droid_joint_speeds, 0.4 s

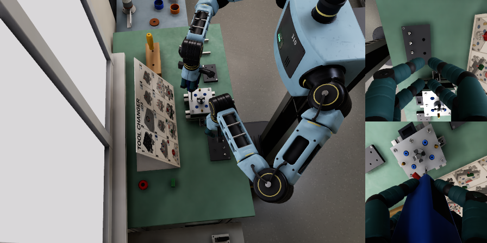R joints 58 26 -74 103 62 -97 7, 420 -55 1076, 0 -1 -100, 44 90 -1, 18, tips 20 -16 129, 19 18 130, -19 17 130, -19 -17 130. L joints 56 50 -85 125 -120 85 71, 341 147 1033, 0 0 -100, 100 -7 0, 3, tips 19 10 131, 19 -10 131, -19 -9 131, -19 10 131. Torso joints 917. Base. Camera 482 577 2106, -1 -41 -91, -100 8 -2

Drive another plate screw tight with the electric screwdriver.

[-0.01, 0.00, -0.01, -0.01, -0.01, 0.02, 0.00, 0.97, 0.000, 0.000, 0.000, 0.000, 0.000, 0.000, 0.000, 0.000, 0.000, 0.000, 0.000, 0.000, 0.00, 0.00, 0.00, 0.00, 0.00, 0.00, 0.00, 0.97, 0.000, 0.000, 0.000, 0.000, 0.000, 0.000, 0.000, 0.000, 0.000, 0.000, 0.000, 0.000, 0.000, 0.000, 0.000, 0.000]
